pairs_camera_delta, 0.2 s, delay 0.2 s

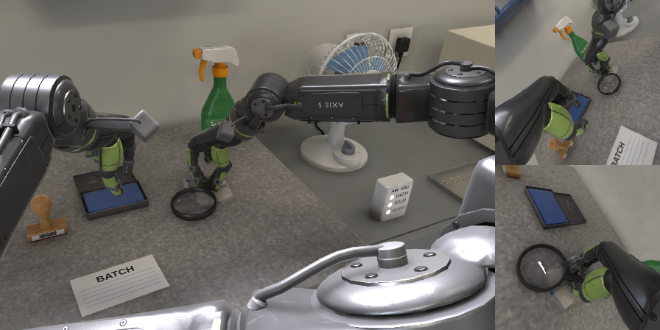R -74 33 917, -5 86 51, -87 -28 39, 11, tips 14 32 125, 25 57 126, 7 60 125, -10 41 57, -21 41 51. L -182 19 697, -1 75 67, -16 66 -74, 13, tips 15 -27 124, 15 -66 125, 6 -44 74, -10 -40 66, -22 -39 59. Camera 531, 4 -85 -52

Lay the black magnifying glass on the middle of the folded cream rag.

R: position x=+1 y=-16 z=-9 rotation rx=-0.2 ry=+2.3 rz=+1.2 grip=-11 thumb thumb_x=+4 thumb_y=+30 thumb_z=-13 index index_x=-4 index_y=-15 index_z=-6 middle middle_x=-1 middle_y=-14 middle_z=-7 ring ring_x=-1 ring_y=+0 ring_z=+0 little little_x=+0 little_y=+0 little_z=+0 | L: position x=+0 y=+0 z=+0 grip=+1 thumb thumb_x=+0 thumb_y=+0 thumb_z=+0 index index_x=-1 index_y=+0 index_z=+0 middle middle_x=+0 middle_y=+0 middle_z=+1 ring ring_x=+0 ring_y=+0 ring_z=+0 little little_x=+0 little_y=-1 little_z=+0
